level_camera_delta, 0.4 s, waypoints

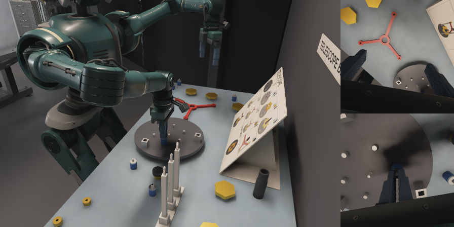R -19 505 728, 1 100 -2, -33 -1 -95, 6. L 171 314 1036, 0 100 0, 36 0 -93, 110. Base. Camera 1382, 1 50 87, 100 -1 0

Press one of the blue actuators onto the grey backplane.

R500514499500500500494 L500500500 B500500500
